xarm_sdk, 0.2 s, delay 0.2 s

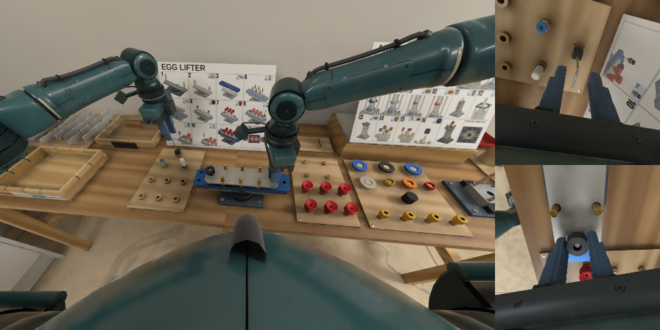R 386 -71 102, 0 -1 -100, 100 10 0, 24. L 557 261 107, 0 0 -100, 100 -7 0, 29. Base. Head 0 49. Camera 107 0 455, 66 0 -75, 0 -100 0
right.set_servo_cartesian([385.8, -71.5, 102.4, 179.8, 0.4, 95.7])
right.set_gripper_position(189)
left.set_servo_cartesian([556.7, 260.8, 106.5, 179.8, -0.1, 85.7])
left.set_gripper_position(220)
base.move(0.0, 0.0, 0.0)
head.move(-0.1, 48.7)

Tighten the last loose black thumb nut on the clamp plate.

right.set_servo_cartesian([385.8, -71.5, 102.4, 179.9, 0.4, 95.8])
right.set_gripper_position(282)
left.set_servo_cartesian([556.7, 260.8, 106.6, 179.8, -0.1, 85.7])
